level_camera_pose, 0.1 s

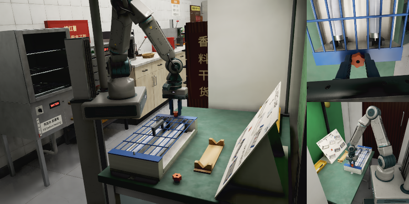R 79 401 1174, -1 100 0, -91 -1 41, 28. Base. Camera 485, -2 28 96, 100 7 0
R520600543499600500409499541028 B500500500

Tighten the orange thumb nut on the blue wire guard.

R520600543500600499440501580018
